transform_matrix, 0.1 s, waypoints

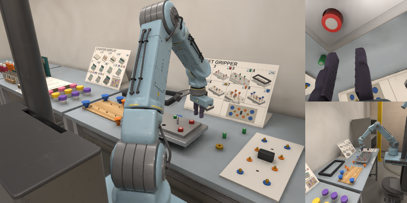R 561 145 950, 1 0 -100, 34 94 1, 25. Base. Camera -245 -325 1370, 69 62 -37, 66 -75 -4
matrix: -0.942 0.336 0.007 0.561 0.336 0.942 0.003 0.145 -0.006 0.005 -1.000 0.950; gripper: 0.025
base: 0.000 0.000 0.000

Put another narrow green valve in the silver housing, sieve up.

matrix: -0.940 0.342 0.005 0.586 0.342 0.940 0.003 0.057 -0.003 0.004 -1.000 0.921
